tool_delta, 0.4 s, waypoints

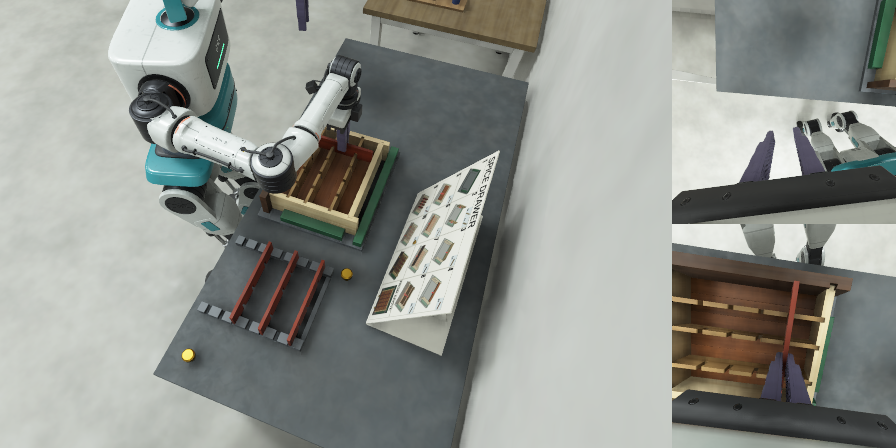R 22 929 805, 0 100 0, 36 0 93, 7. L -100 825 1217, 0 100 0, -13 0 -99, 34. Base. Camera 1021, 0 86 51, 100 0 0

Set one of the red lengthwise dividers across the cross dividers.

R499500502500500500493 L500500500 B500500500
